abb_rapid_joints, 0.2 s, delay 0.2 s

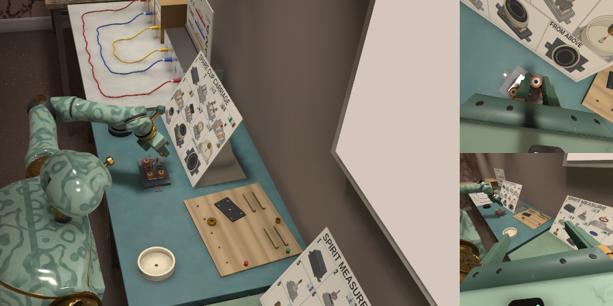R joints 44 49 70 143 -98 133 -40, 261 -312 326, 68 70 -22, 74 -63 24, 110. L joints 108 92 -91 124 -140 90 31, 477 465 89, 46 19 -86, 38 -92 0, 23. Torso joints 225. Base. Camera 87 -950 1347, 31 69 -65, 94 -34 8
T_ROB_R: MoveAbsJ [43.6,48.6,70.5,142.7,-98.3,132.6,-40.2], vmax, fine, tool0;
T_ROB_R: g_MoveTo 110.0;
T_ROB_L: MoveAbsJ [107.8,91.8,-91.2,124.1,-140.0,90.4,30.7], vmax, fine, tool0;
T_ROB_L: g_MoveTo 22.7;
Set_torso [224.8];
Set_base [0.0,0.0,0.0];

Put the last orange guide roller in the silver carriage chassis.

T_ROB_L: MoveAbsJ [104.9,95.8,-93.0,123.4,-139.7,84.2,31.4], vmax, fine, tool0;
T_ROB_L: g_MoveTo 0.2;
Set_base [0.0,-0.1,0.0];
